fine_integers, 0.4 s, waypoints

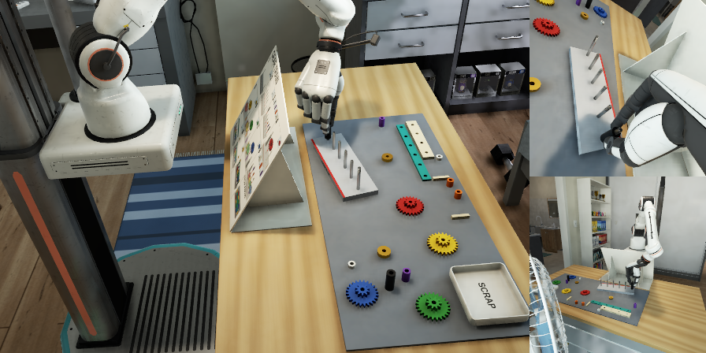R 575 118 72, 1 2 -100, -42 -91 -2, 3, tips 22 48 177, 22 82 178, 9 62 95, -14 59 85, -30 57 77. Base. Camera 427 -1044 842, -2 78 -63, 100 -3 -7
57518,11800,7170,-30490,6742,-82,313,2192,4791,17665,2240,8246,17820,902,6221,9544,-1412,5867,8533,-3026,5705,7738,0,0,0

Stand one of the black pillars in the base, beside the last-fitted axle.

57560,11748,6472,-30486,6739,-85,398,2184,4700,17617,2217,8400,17808,905,6214,9499,-1424,5860,8527,-2975,5712,7707,11,-6,3
